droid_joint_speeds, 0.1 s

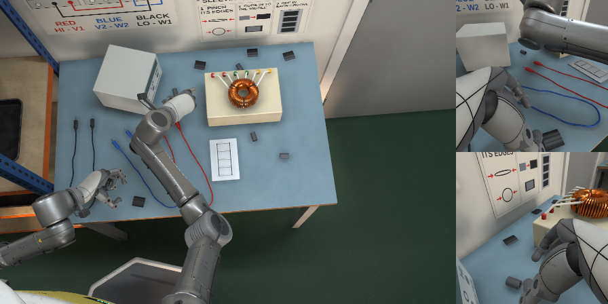R joints 41 8 -44 75 -12 -76 121, 777 -30 66, 48 36 -80, 59 -80 0, 17, tips 16 27 122, 18 75 123, 7 47 80, -11 43 72. L joints 3 30 -47 139 4 -73 73, 430 53 75, 1 -55 -83, -100 -2 0, 23, tips 15 -23 123, 17 -78 123, 7 -47 80, -11 -43 72. Torso joints 749. Base. Camera 223 -345 1382, 29 8 -95, 21 -98 -2

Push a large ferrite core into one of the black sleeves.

[0.12, -0.15, -0.02, -0.37, -0.09, 0.03, 0.21, 0.83, 0.000, 0.000, 0.000, 0.000, 0.000, 0.000, 0.000, 0.000, 0.000, 0.000, 0.000, 0.000, 0.00, 0.00, 0.00, 0.01, 0.01, -0.01, 0.00, 0.77, 0.000, 0.000, 0.000, 0.000, 0.000, 0.000, 0.000, 0.000, 0.000, 0.000, 0.000, 0.000, -0.003, 0.000, 0.000, 0.00]
